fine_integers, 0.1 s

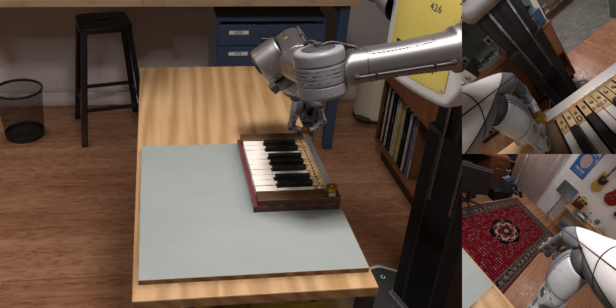R 595 -318 593, 0 0 -100, 100 0 0, 104, tips 9 -10 133, 25 112 135, 7 113 135, -11 113 131. L 312 -167 55, -1 0 -100, 96 -29 0, 7, tips 17 -35 122, 18 -67 123, 7 -49 68, -11 -47 60. Camera 1038 1061 810, -33 -79 -51, -93 37 3
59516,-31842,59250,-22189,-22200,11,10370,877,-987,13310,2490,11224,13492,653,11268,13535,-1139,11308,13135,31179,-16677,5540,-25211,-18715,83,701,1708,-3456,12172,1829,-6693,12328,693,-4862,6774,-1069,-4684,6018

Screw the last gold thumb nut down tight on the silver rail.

59517,-31849,59236,-22183,-22196,5,10370,878,-985,13311,2491,11221,13493,655,11266,13535,-1140,11305,13136,31177,-16644,5549,-26650,-16547,-52,0,2010,-6166,10969,2325,-4100,10823,694,-4795,6819,-1068,-4718,6015
